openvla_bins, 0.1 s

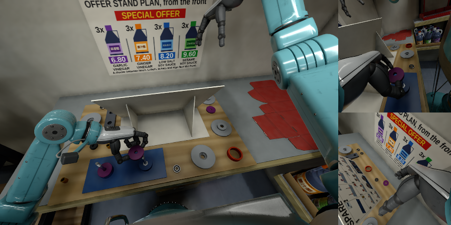R 142 -252 439, -10 88 47, -48 -46 75, 96, tips 15 -12 123, 21 106 124, 4 106 125. L -109 138 410, 35 81 47, -76 54 -36, 28, tips 17 -18 107, 16 -77 108, 6 -45 63. Base. Camera 526, 0 -66 -75

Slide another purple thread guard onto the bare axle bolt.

128 128 128 128 128 128 255 128 128 128 128 128 128 128 128 128 131 129 129 128 129 128 34 128 128 128 128 128 128 128 128 128 128 128 128
